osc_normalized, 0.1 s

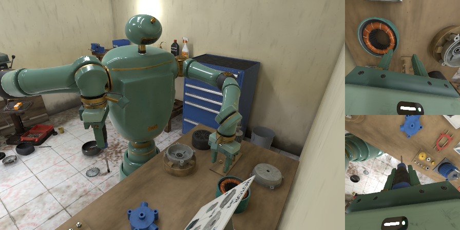R 425 -332 312, 0 0 -100, 87 -49 0, 29. L 580 61 131, -1 0 -100, -100 -8 1, 52. Base. Camera 971 -456 676, -72 52 -47, 58 82 1

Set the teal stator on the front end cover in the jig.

[0.000, 0.000, 0.000, 0.000, 0.000, 0.000, 0.66, 0.043, 0.011, 0.005, -0.001, 0.002, -0.095, 0.06, 0.000, 0.000, 0.000]
